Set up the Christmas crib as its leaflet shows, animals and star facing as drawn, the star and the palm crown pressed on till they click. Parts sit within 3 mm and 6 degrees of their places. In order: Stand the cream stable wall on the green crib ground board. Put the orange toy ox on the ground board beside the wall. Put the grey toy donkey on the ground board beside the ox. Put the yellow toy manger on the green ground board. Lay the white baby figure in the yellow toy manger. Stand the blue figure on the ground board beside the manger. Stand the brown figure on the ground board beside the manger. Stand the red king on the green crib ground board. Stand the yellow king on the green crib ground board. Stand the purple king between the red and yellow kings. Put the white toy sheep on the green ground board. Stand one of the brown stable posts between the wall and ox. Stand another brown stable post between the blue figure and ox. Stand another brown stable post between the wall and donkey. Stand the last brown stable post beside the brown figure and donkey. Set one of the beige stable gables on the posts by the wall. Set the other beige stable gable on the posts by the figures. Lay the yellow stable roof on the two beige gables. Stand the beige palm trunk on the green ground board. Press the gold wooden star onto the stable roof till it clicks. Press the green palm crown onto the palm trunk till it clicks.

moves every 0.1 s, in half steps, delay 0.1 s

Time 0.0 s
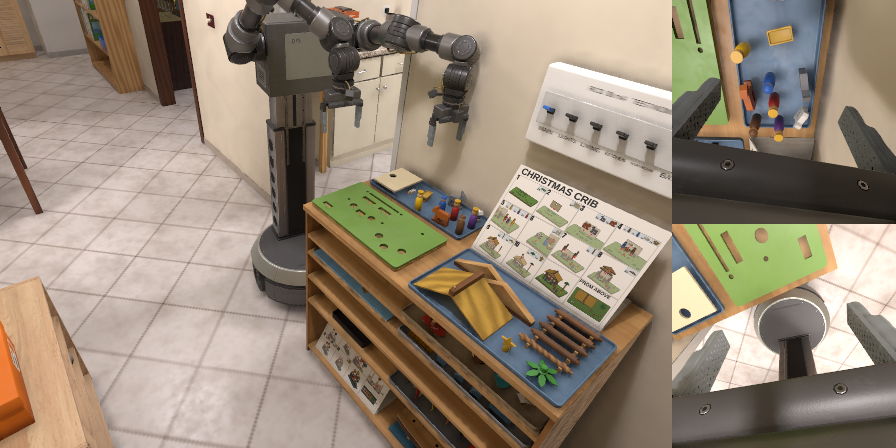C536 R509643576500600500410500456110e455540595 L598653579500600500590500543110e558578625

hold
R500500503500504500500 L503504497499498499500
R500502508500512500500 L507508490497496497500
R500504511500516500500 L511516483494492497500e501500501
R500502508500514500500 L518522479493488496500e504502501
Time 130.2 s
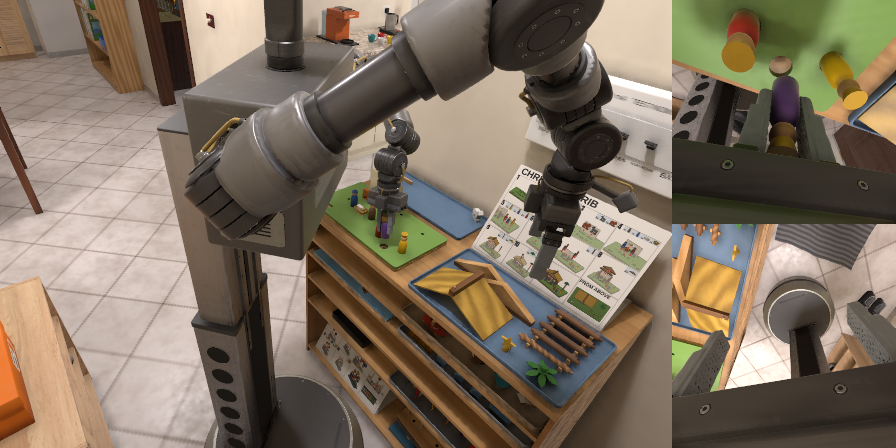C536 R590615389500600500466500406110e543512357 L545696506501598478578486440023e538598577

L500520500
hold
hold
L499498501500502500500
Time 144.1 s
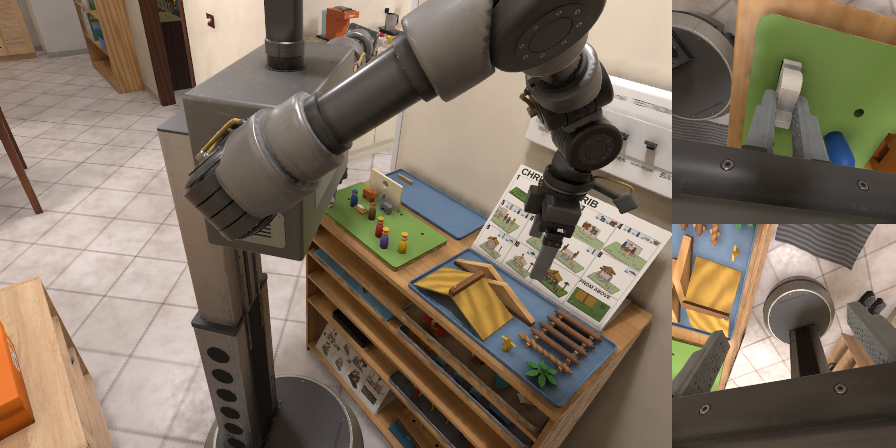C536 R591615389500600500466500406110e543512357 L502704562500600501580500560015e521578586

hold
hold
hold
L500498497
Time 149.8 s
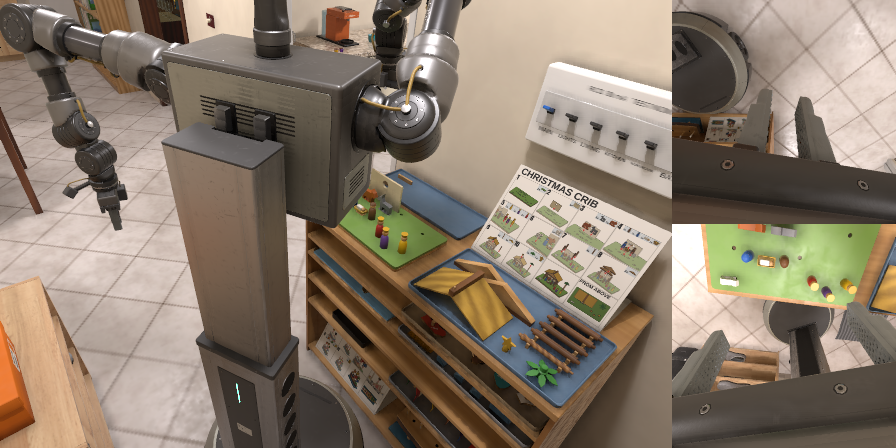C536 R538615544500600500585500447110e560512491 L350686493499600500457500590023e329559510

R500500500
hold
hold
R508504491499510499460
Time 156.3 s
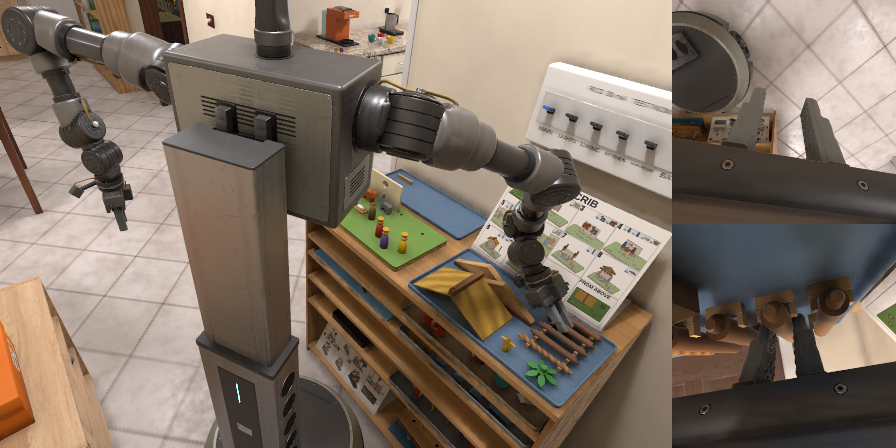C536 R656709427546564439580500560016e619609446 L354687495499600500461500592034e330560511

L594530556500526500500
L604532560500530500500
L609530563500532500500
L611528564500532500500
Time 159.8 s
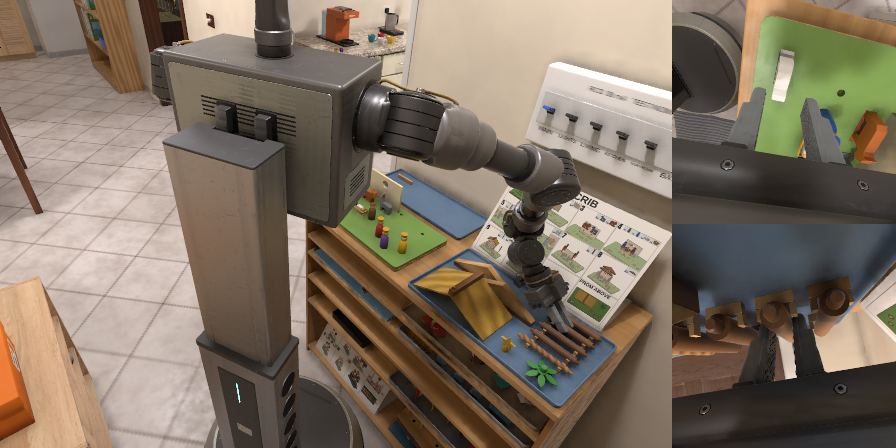C536 R656709427546564439580500560016e619609446 L502690563500600500580500560034e448594566

hold
L499498499
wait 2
L499518501
L499540501501498499500
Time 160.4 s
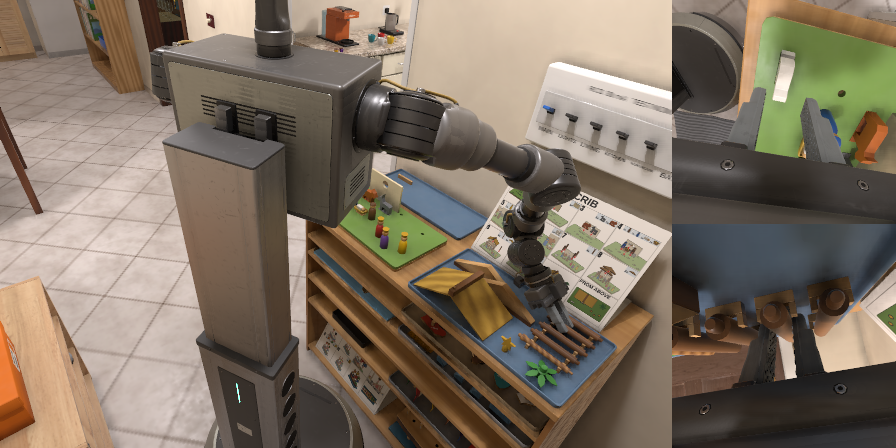C536 R656709427546564439580500560016e619609446 L502690563500600500580500560034e448594566

L497558500
L499564501
L497554500
L499536499
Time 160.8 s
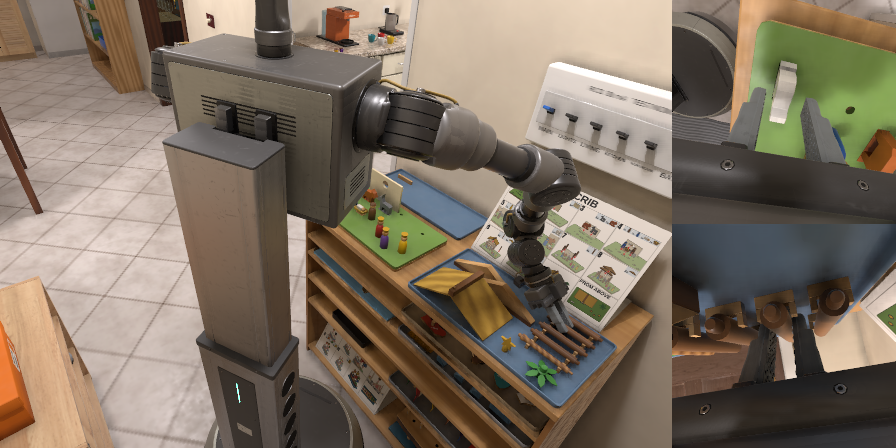C536 R656709427546564439580500560016e619609446 L501702563500600500580500560034e448601564

L499514499
hold
hold
L500500500500500500466
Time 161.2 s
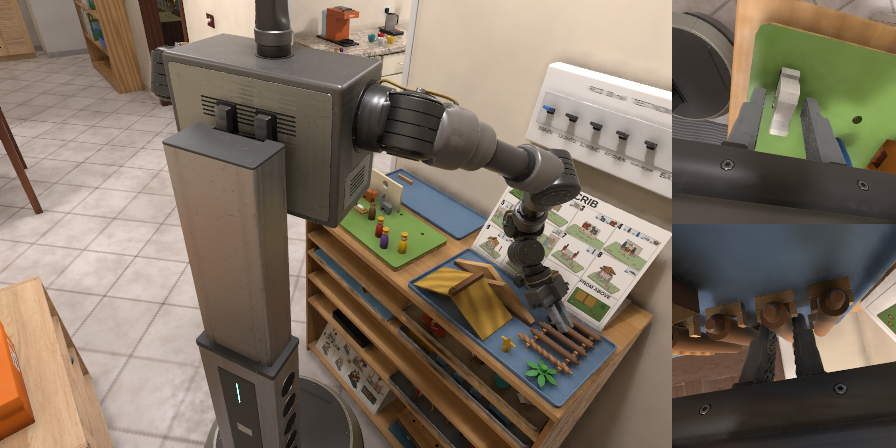C536 R656709427546564439580500560016e619609446 L501705563500600500580500561034e449604562

hold
hold
hold
hold
hold
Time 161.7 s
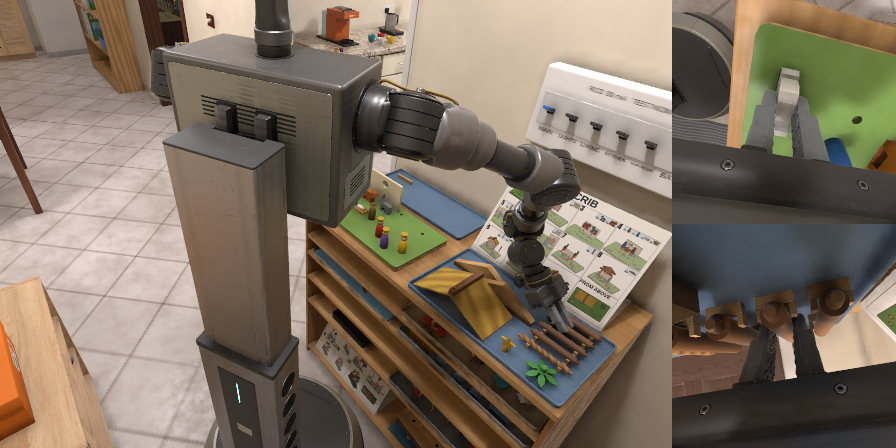C536 R656709427546564439580500560016e619609446 L501705563500600500580500561015e449604562

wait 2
L501498499
L503498497
L503498497
L503498497
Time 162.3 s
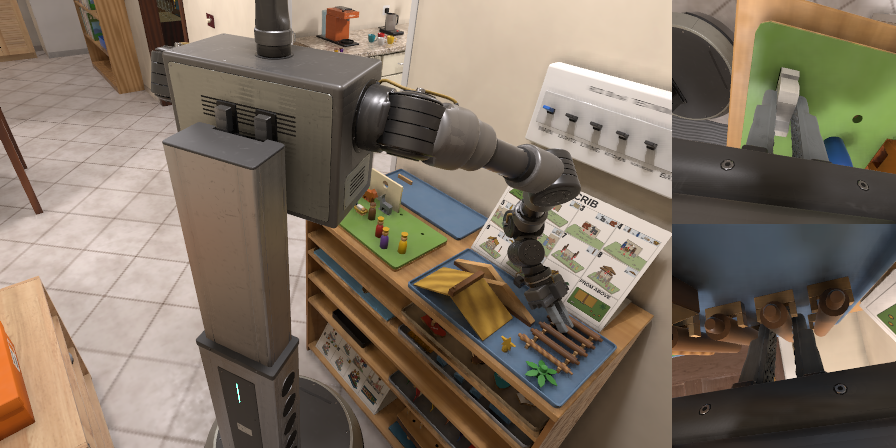C536 R656709427546564439580500560016e619609446 L501705563500600500580500561014e449604562

L503498497
L500498497497500497500
L499498499494500494500
L499498499489500492500
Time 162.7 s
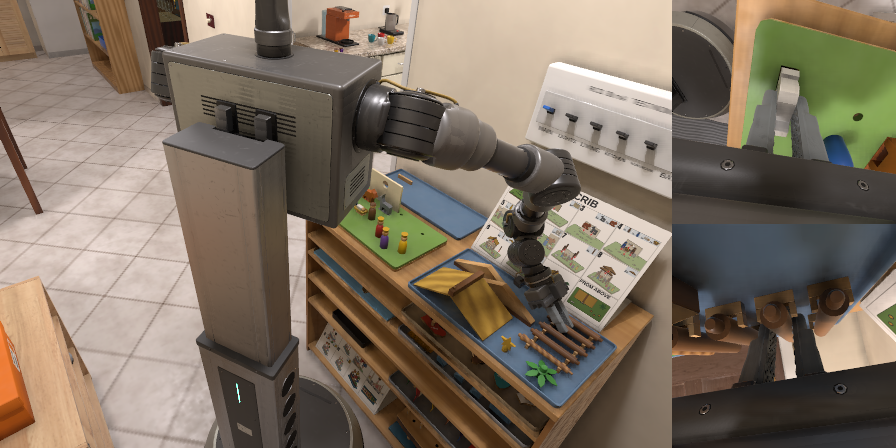C536 R656709427546564439580500560016e619609446 L501705563501600499580500561014e449604562

L499502499487500490500
L497504500484500490500
L497504500484500490500
L499504501483500489500
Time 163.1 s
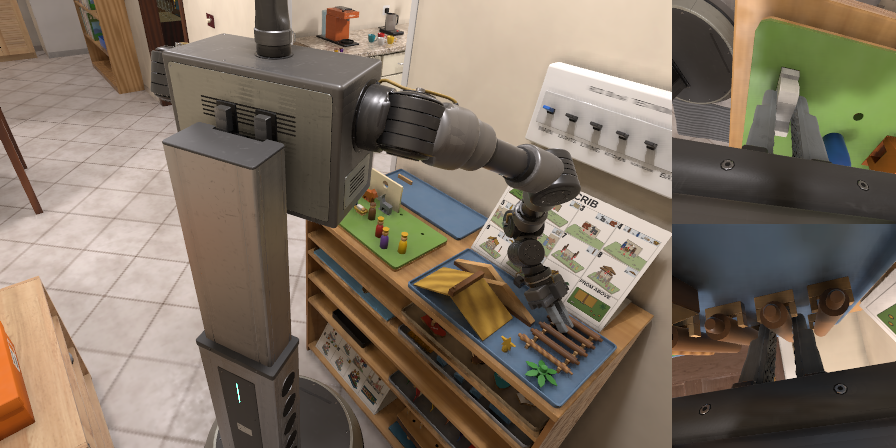C536 R656709427546564439580500560016e619609446 L501705563508599490580500560014e444604564

L500502503486500489500
L500502503489500489500
L499502501493500493500
L499500501496500496500
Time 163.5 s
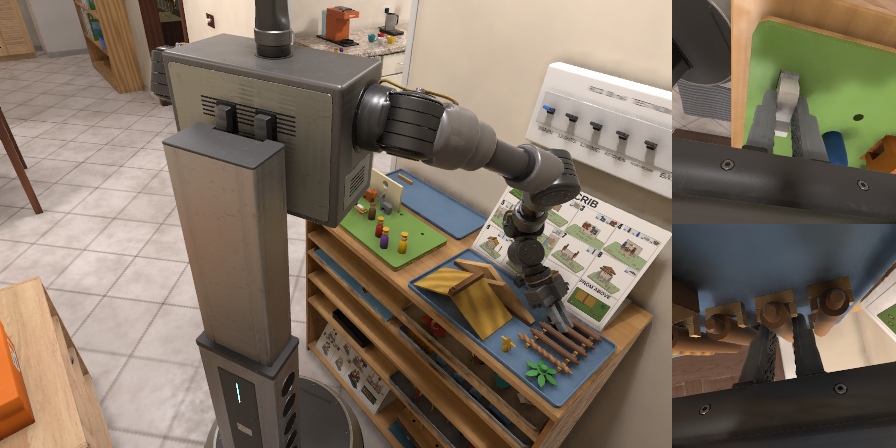C536 R656709427546564439580500560016e619609446 L501706563515597481580500560014e440606564

L499500501
hold
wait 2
L499498501500500500515
L499498501500500500510
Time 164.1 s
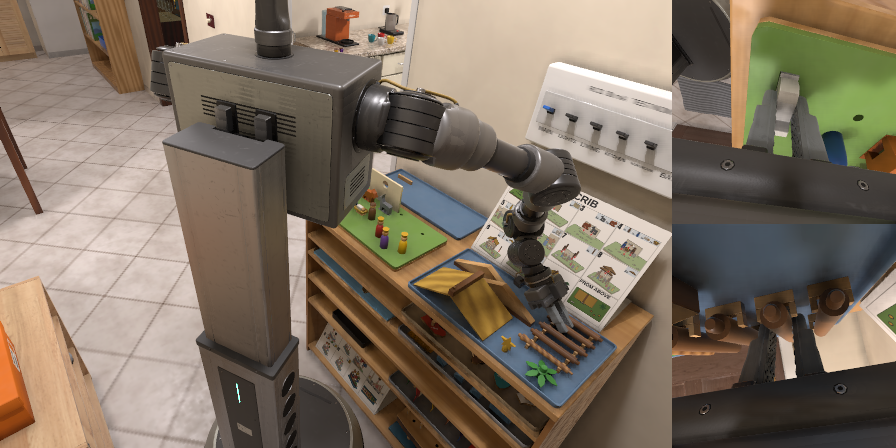C536 R656709427546564439580500560016e619609446 L501706563516597480580500560014e439607564

hold
L500500500
L500492500
L500478497
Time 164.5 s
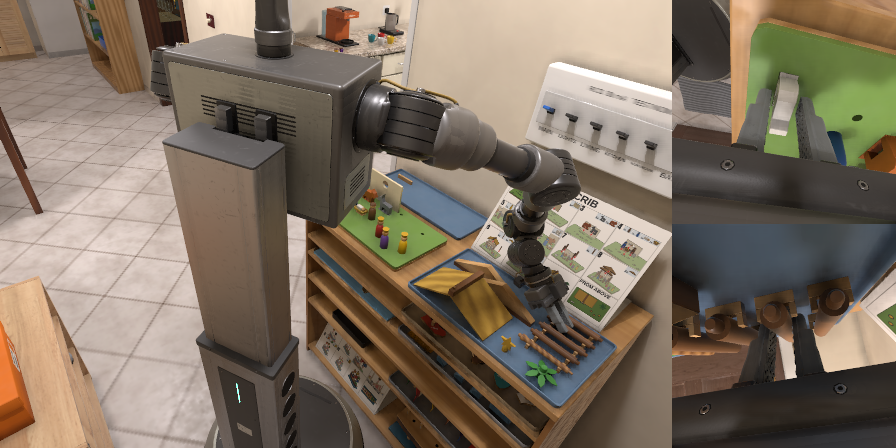C536 R656709427546564439580500560016e619609446 L501706564516597479580500560024e439606564

L497448500500498500500
L490416502
L468400507501494504500e454434530
L438410509504490507500e432436529
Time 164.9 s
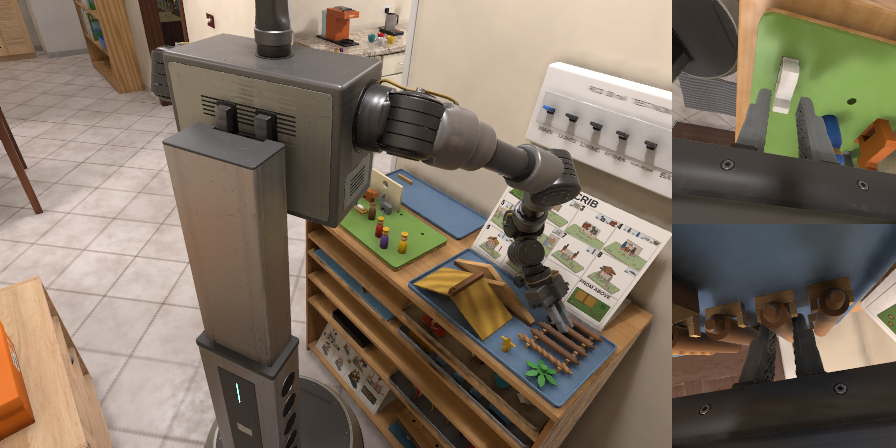C536 R656709427546564439580500560016e619609446 L500696564516597480579499561024e435601567

L407436512506484508500e414448525
L386468511506482511500e400472514
L370490513506478511500e391488505
L366500517509478511500e390492498
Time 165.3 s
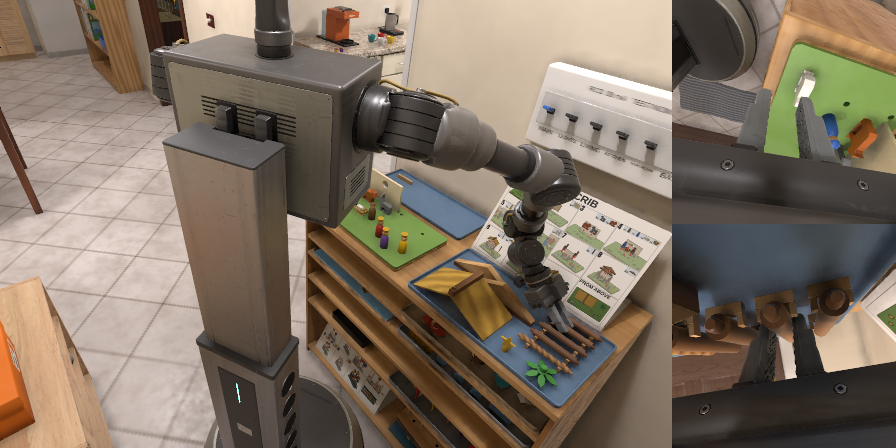C536 R656709427546564439580500560016e619609446 L484682566513598485573501568024e419591571

L364504518509478511500e390490493
L369504517509478511500e395488487
L376504515507478510500e401490481
L380504514509480508500e408488477
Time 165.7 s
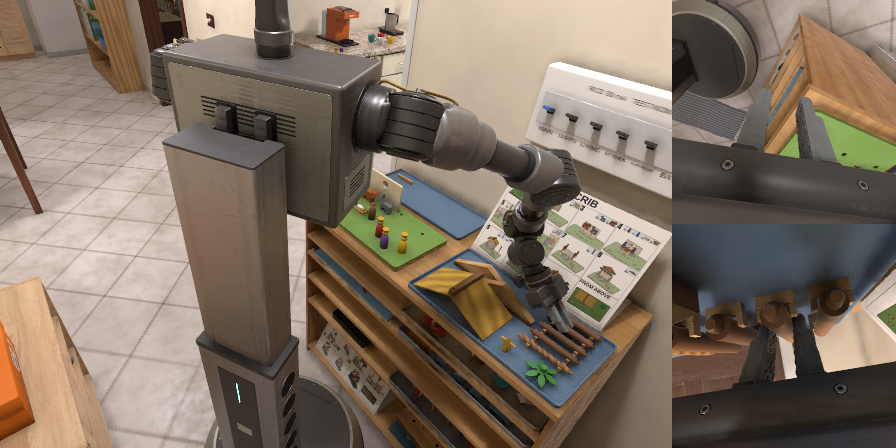C536 R656709427546564439580500560016e619609446 L457683568507599492561502579024e397589569

L388506511509482508500
L410506506507484507500
L435504503506488506500
L458502503504492504500
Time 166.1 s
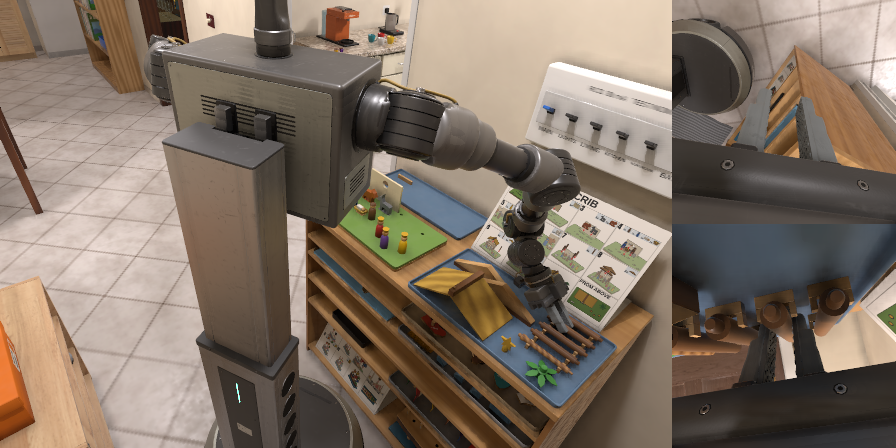C536 R656709427546564439580500560016e619609446 L435684570502600499550500587024e380587564

L477500503
hold
hold
hold
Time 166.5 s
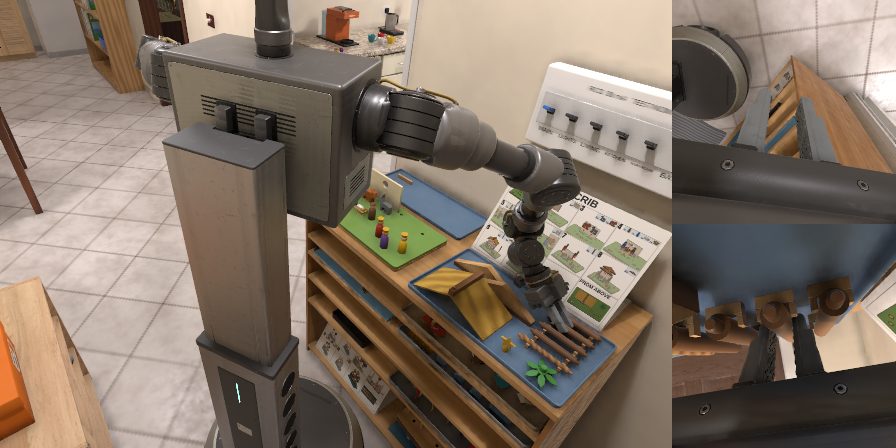C536 R656709427546564439580500560016e619609446 L429684571501600500547499588024e375587562

hold
R497482503
R496464513503500503500
R488448547509500506500
R480444581516500510500
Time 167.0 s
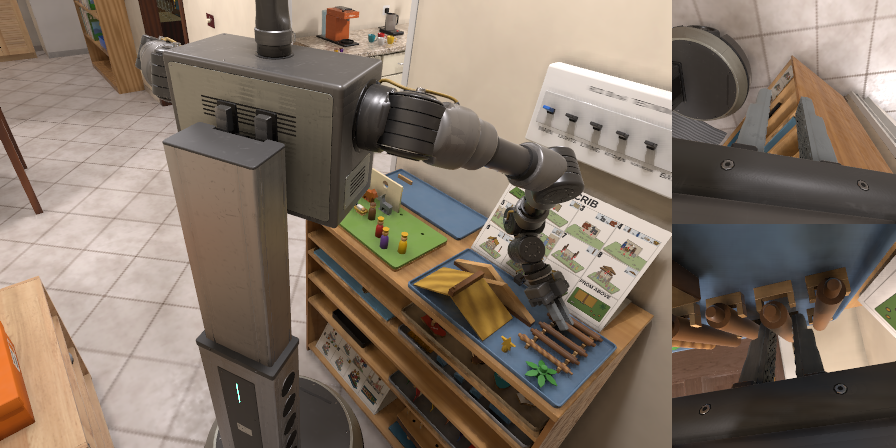C536 R656706428546565439580500560016e620606445 L429684571500600500547499588024e375587562

R473448611521500513500
R473454619524502515500
R471458626524502515500
R471458629526500517500e500448542
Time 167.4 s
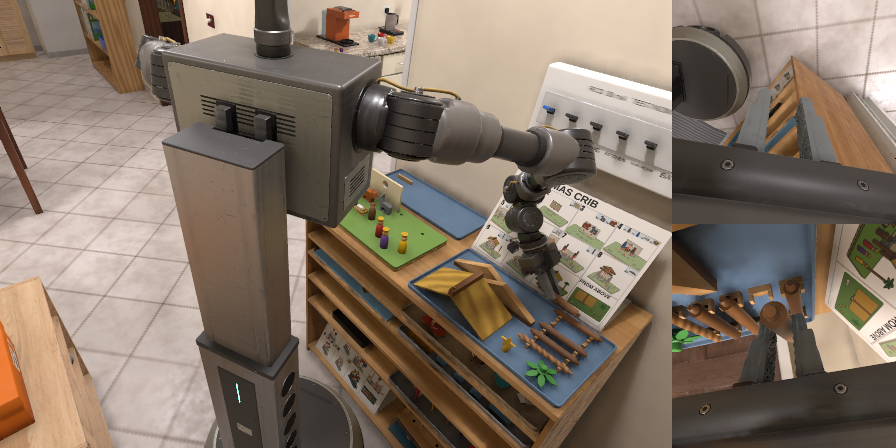C536 R650695448540576449580499560016e623596447 L429684571500600500547499588024e375587562

R464456630524500515500e496446547
R456452631524500515500e493452547
R450458628524502515500e489456548
R449462624524500515500e486460551
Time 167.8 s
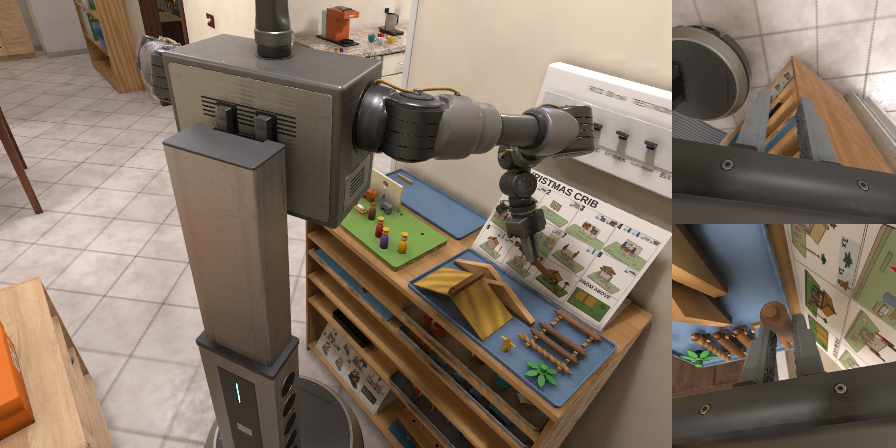C536 R643686474530588462580498560016e623586456 L429684571500600500547499588024e375587562

R445464622521500515500e482470550
R440464621521500515500e481476545
R436464619523502514500
R429460624524502515500e478474548
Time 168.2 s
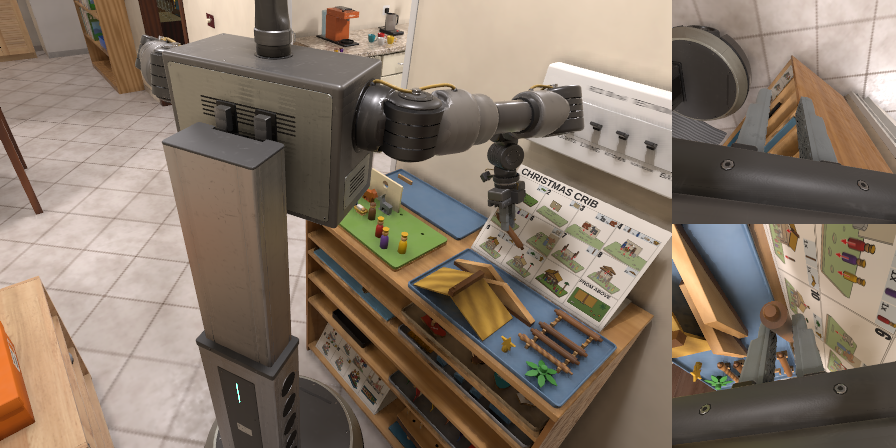C536 R631679498520595476581498559016e619579466 L429684571500600500547499588024e375587562

R425460619523500514500e474470550
R422458620523500514500e472472551
R418458615521500515500e469482546
R413458611523500517500e475488540
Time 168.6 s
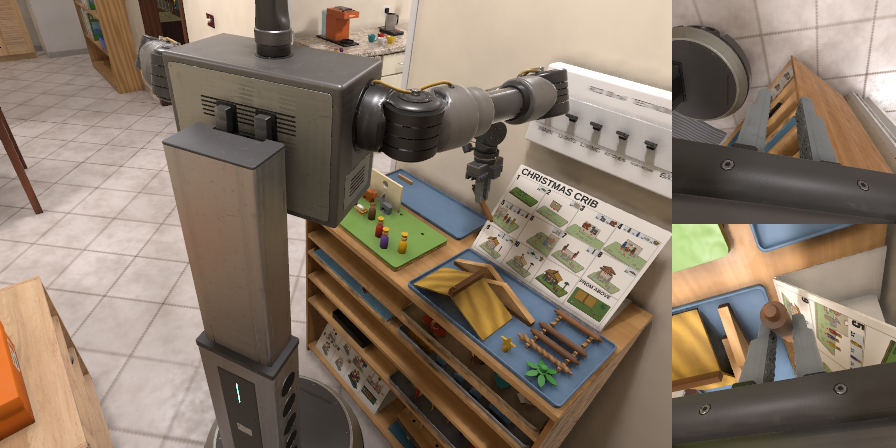C536 R615671522510599491581497558016e613574475 L429684571500600500547499588024e375587562

R410462605524500515500e476490536
R408464603526500517500e476492533
R403462601526502517500
R402460594524502518500
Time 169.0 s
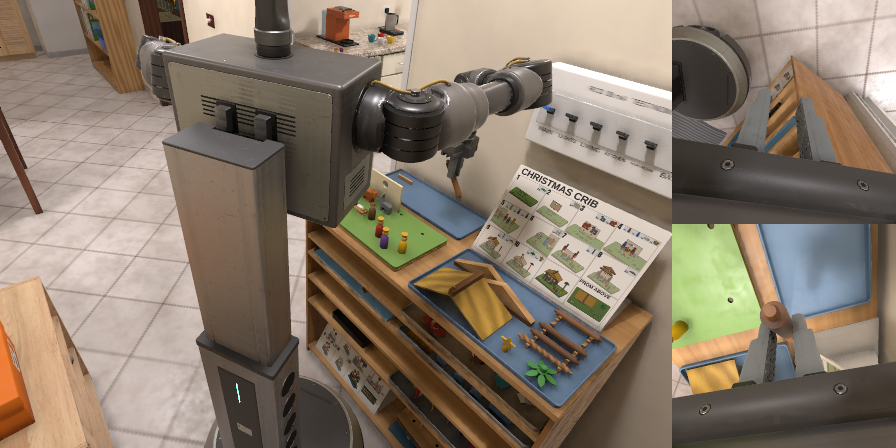C536 R596663544499600507582497558016e607571483 L429684571500600500547499588024e376587562

R400462590526500517500
R398460587527500518500
R393458586528500520500
R389456587530500521500e476506524
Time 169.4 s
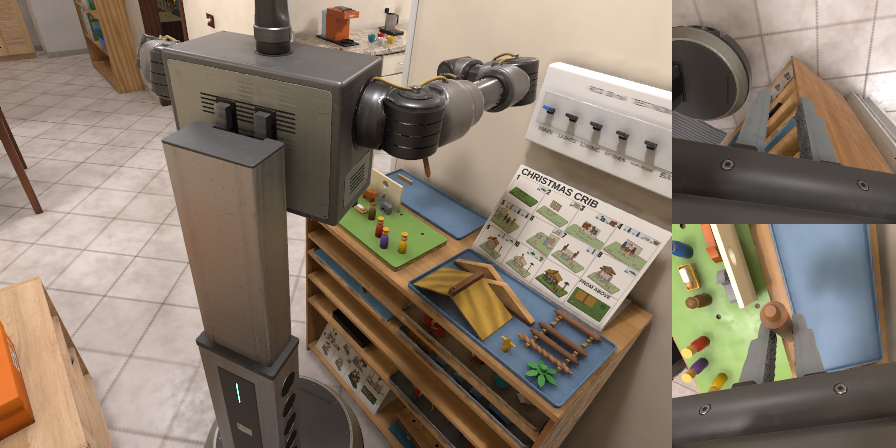C536 R576655562486596524582498557016e602572489 L429684571500600500547500588024e376586562

R385458586531500522500
R385470580531500522500
R392504576530502521500
R407546566526502520500
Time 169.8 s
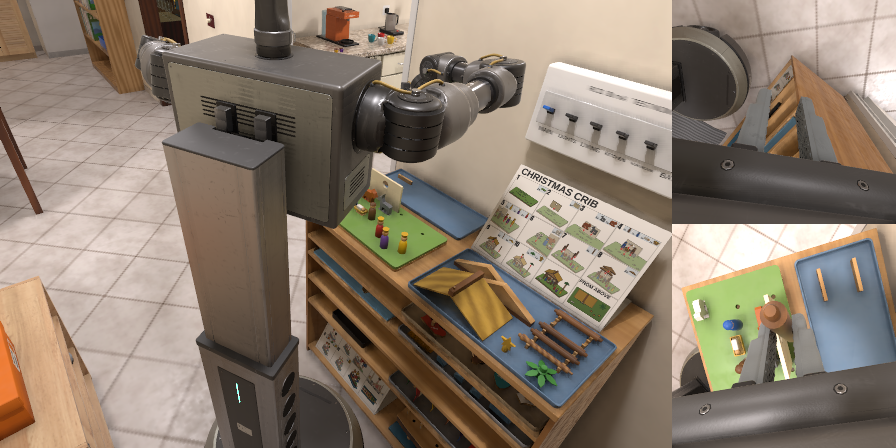C536 R552647579472586542583499556016e596575494 L429684571501600500547499588024e375587562

R440588544519500513500
R468616522
R489628506
R496626499
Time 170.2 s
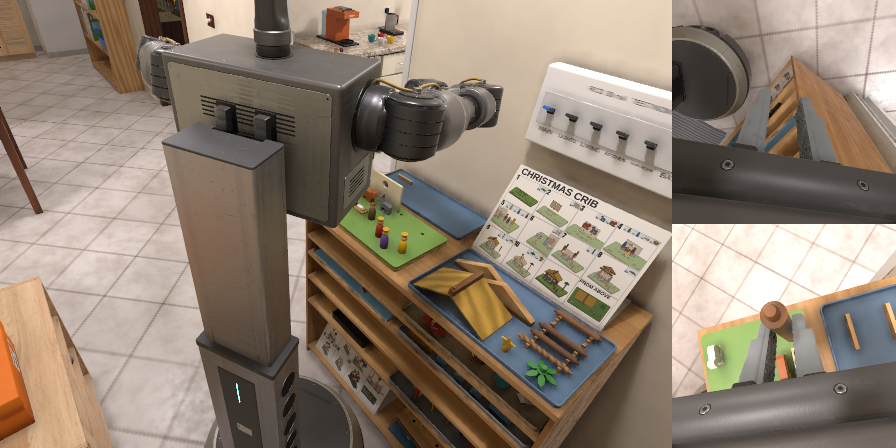C536 R538661588465577552583500556016e589591498 L429684571500600500547499588024e375587562

R501612496500502500500
R503592497
R503566497
R500542494
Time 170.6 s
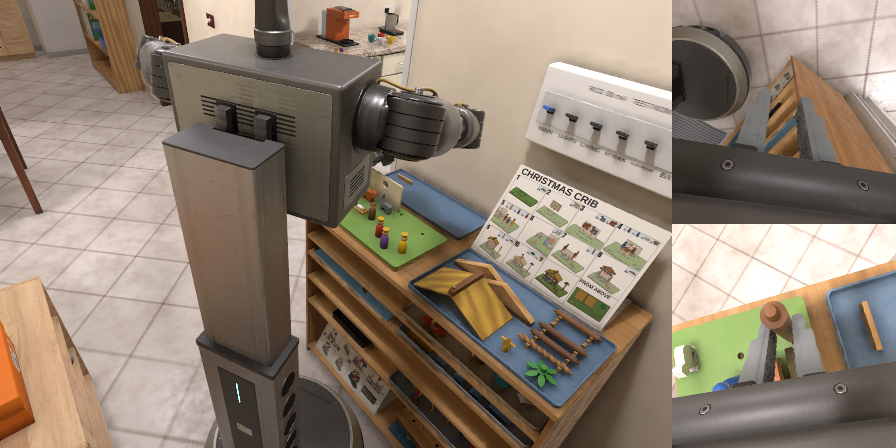C536 R537684588464577553583500555016e582606497 L429684571500600500547499588024e375587562

R501518496
hold
hold
hold
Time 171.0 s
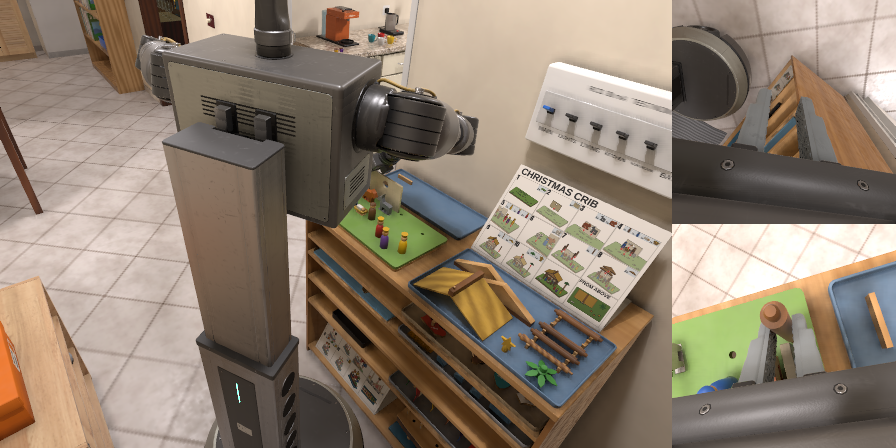C536 R537689588465577553583500555016e580609497 L429684571500600500547499588024e375587562

R501506499
R504512496
R504514496
R503512497
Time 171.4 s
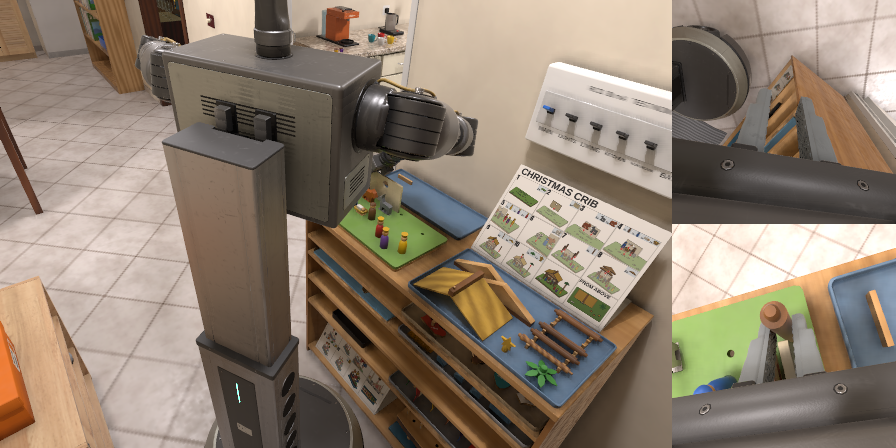C536 R537691587465577553583500555016e579610497 L429684571500600500547499588024e375587562

R500512500
R499512499e494500503
R500510500
R501506499
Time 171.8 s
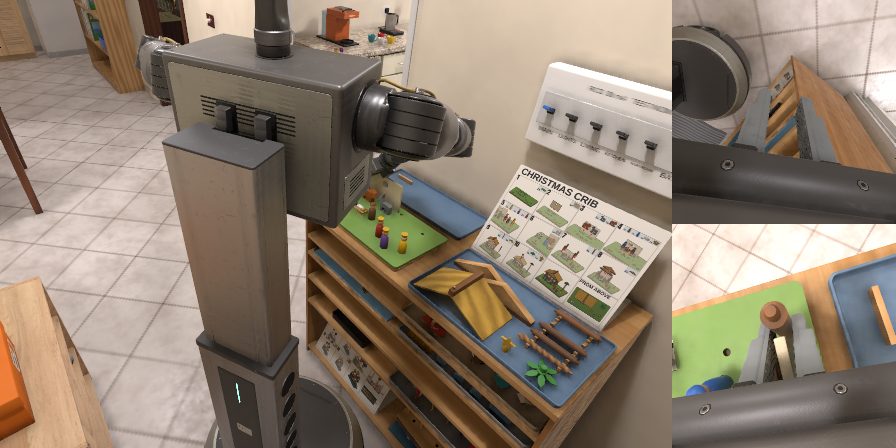C536 R538693587465577553583500555016e578611497 L429684571500600500547499588024e375587562

R501504499
hold
R501504499
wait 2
R501504499499500499515
R501504499499500499509
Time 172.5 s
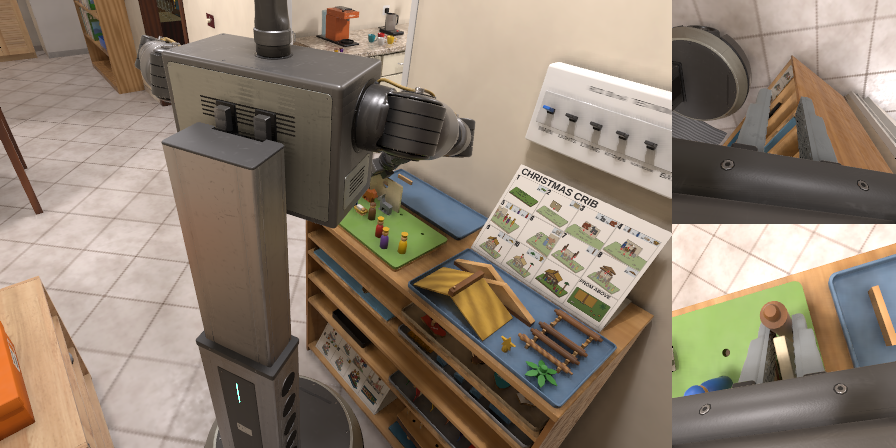C536 R538693587464577553583500555016e578611497 L429684570500600500547499588024e375587562

hold
hold
hold
hold
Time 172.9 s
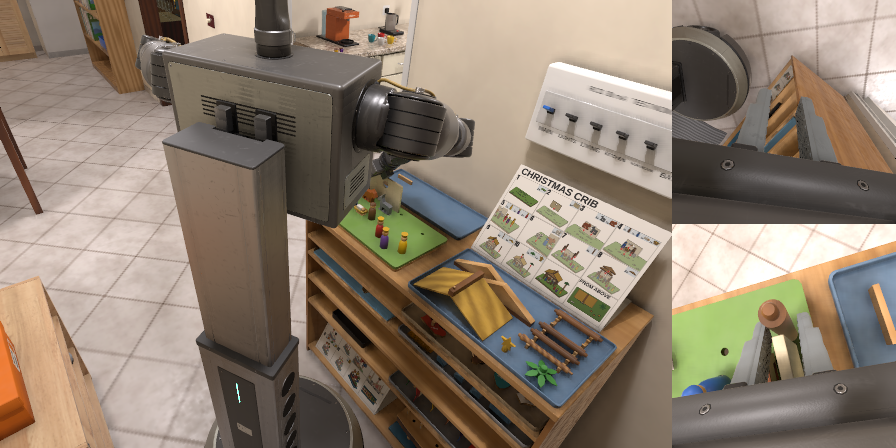C536 R538694587465577553583500555025e578611497 L429684571500600500547499588024e375587562

hold
hold
R500482500500500500503
R497460500
R497420500
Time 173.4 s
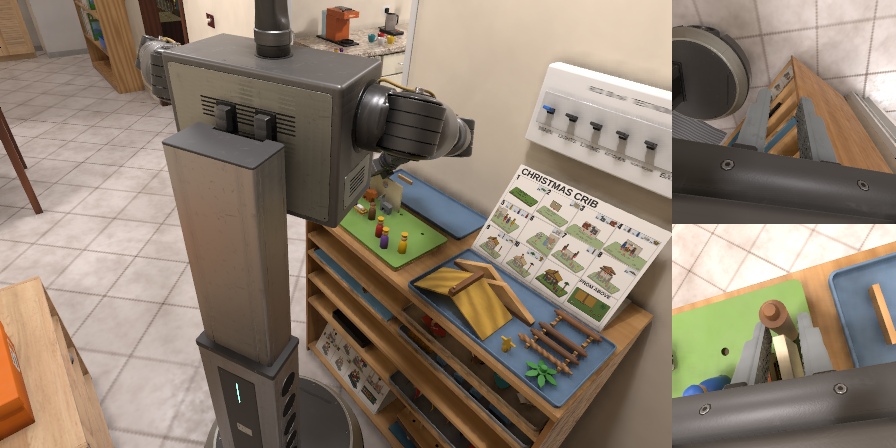C536 R538693587465577553583500555025e579610497 L429684571500600500547499588024e375587562

R500394497
R517378491496500499500e549418498
R539386480490498493500
R577424464481498487500
